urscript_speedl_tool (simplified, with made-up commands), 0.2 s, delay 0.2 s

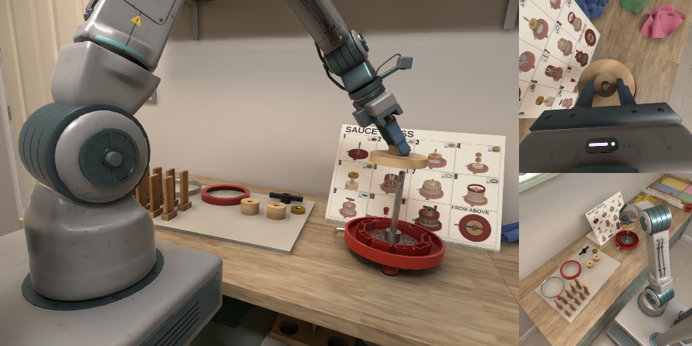R 300 94 650, 59 81 0, 0 0 -100, 41. Base. Camera 344, 1 24 97, 100 -4 0

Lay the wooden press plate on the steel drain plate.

speedl(in_tool([-0.001, 0.007, 0.008, 0.00, 0.00, 0.00]), a=5)
rq_move(253)
set_base([0.000, 0.000, 0.00])
